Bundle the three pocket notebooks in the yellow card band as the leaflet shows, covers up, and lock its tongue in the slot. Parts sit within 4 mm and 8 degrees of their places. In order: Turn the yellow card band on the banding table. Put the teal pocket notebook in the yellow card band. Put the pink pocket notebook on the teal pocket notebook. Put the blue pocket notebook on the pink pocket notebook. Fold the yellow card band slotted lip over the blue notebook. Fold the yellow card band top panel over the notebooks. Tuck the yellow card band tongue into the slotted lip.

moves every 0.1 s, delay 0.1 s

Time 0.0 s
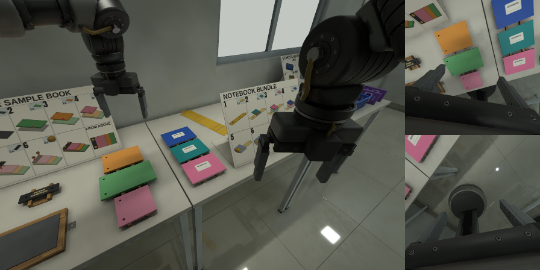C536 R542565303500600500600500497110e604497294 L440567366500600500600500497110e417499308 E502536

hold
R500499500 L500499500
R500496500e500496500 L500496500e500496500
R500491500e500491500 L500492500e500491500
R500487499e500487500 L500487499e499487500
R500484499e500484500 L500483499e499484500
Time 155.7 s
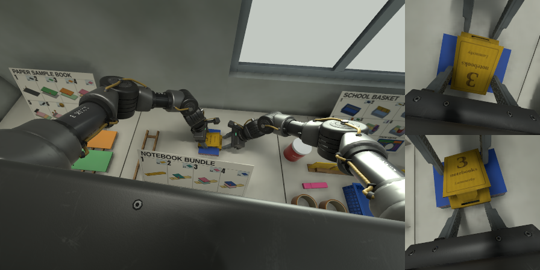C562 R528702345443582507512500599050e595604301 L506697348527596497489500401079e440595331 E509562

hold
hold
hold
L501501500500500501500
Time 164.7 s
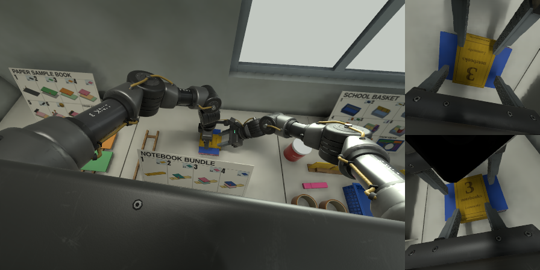C562 R522694346430571508511500599050e598605299 L506694347501600499489500401096e458590331 E509562

R511485499500499497540 L483476502499500493496
R517485497499499495540 L474482503499500492500e452487509
R526484496499500492540 L463486505499500491500
R528484495499500491540e522476503 L457489504498500491496
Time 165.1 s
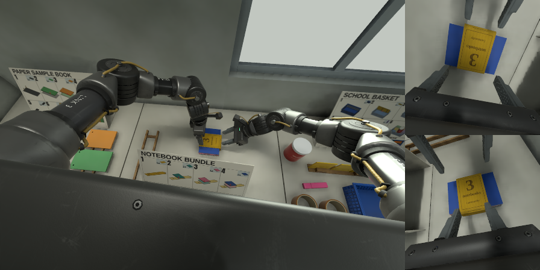C562 R528688345433574507511500599056e605600299 L499684349511599499489501401092e440585336 E509562

R527484495499500491540 L457489504498500490500
R526484495498500491500 L457489504499500490496
R528485495498500491500 L457489503499500490500
R527485494499499491500 L458488503499500491496
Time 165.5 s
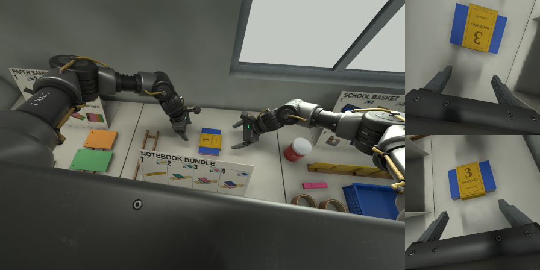C562 R539681343444582507512500599110e614591300 L480679350524597498489500401084e413581334 E509562

R528485494499499491500 L457488503498500491500
R528484494499500491500 L457488504498500490496e453488480
R527484493498500491500 L457488502499500490500
R526484494498500491500 L458489493499500491496
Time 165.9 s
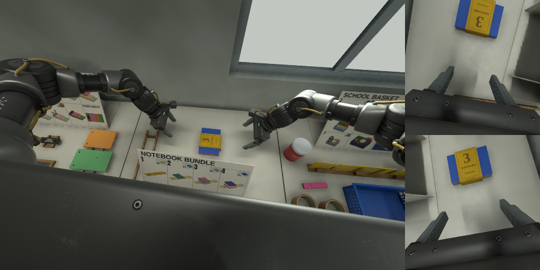C562 R551675341455589505511500599110e621583299 L462674352537593496489500401076e392577326 E509562

R525485495499500491500 L459490484499500492500
R516491496 L461490479499500492496
L461490478499500492500
L460490478499500492496
